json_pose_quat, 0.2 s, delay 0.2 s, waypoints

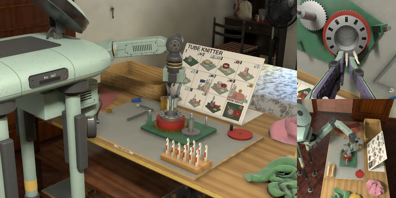R 691 -22 114, 0 0 -100, -50 87 0, 8. Base. Camera -648 -1124 763, 69 64 -34, 68 -73 1
{"arm": {"position": [0.691, -0.022, 0.114], "rotation": [0.002, 0.260, -0.966, 0.000], "gripper": 0.008}, "base": [0.000, 0.000, 0.000]}

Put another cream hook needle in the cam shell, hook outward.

{"arm": {"position": [0.691, -0.022, 0.144], "rotation": [0.002, 0.259, -0.966, 0.000], "gripper": 0.009}, "base": [0.001, 0.000, 0.000]}
